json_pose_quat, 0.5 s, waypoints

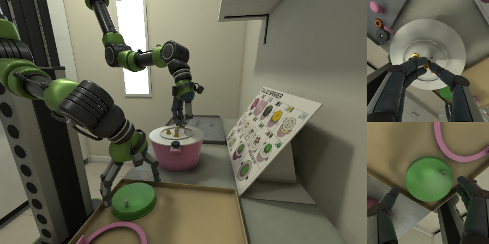R 511 -259 49, 0 0 -100, -64 -77 0, 116, tips 0 -67 145, 12 66 147, -12 66 147. L 577 -22 158, -10 9 -99, 71 -70 -13, 3, tips 0 11 145, 12 -9 146, -12 -9 146. Base. Camera 727 -580 336, -24 93 -29, 97 25 -1
{"right": {"position": [0.511, -0.259, 0.049], "rotation": [0.000, -0.941, 0.337, -0.002], "gripper": 0.116, "thumb": [0.000, -0.067, 0.145], "index": [0.012, 0.066, 0.147], "middle": [-0.012, 0.066, 0.147]}, "left": {"position": [0.577, -0.022, 0.158], "rotation": [0.061, -0.920, -0.386, 0.028], "gripper": 0.003, "thumb": [0.000, 0.011, 0.145], "index": [0.012, -0.009, 0.146], "middle": [-0.012, -0.009, 0.146]}, "base": [0.000, 0.000, 0.000]}

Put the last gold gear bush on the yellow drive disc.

{"right": {"index": [0.012, 0.065, 0.147], "middle": [-0.012, 0.065, 0.147]}, "left": {"position": [0.588, -0.019, 0.151], "rotation": [0.065, -0.922, -0.381, 0.031], "gripper": 0.000, "thumb": [0.000, 0.008, 0.144], "index": [0.012, -0.008, 0.146], "middle": [-0.012, -0.007, 0.145]}}
